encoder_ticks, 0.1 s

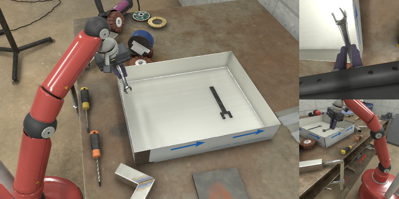R joints -34 20 -3 36 -3 107 -62, 483 254 985, 28 9 -96, -96 -3 -28, 13. Torso joints 195. Camera 416 -489 1669, 15 65 -74, 98 -22 0
1658,2272,2014,2460,2012,3270,1339,13,195

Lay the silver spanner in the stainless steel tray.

1715,2303,2012,2454,2029,3263,1276,0,195
